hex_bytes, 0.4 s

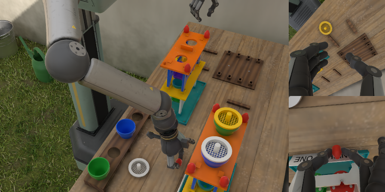R 111 903 539, 26 96 -8, 43 -4 90, 16, tips 0 -18 144, 23 90 138, 0 16 146, -23 91 138. L 256 680 1150, 0 100 0, 94 0 33, 40, tips 0 29 145, 23 -28 147, 0 -28 147, -23 -28 147. Base. Camera 943, -1 72 69, 100 1 0

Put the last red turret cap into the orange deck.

76A86250777A80C62FFD28008177F88007938438007E77F380078E83D800800800800800800ADB800800800800800800800800800800800800800800800
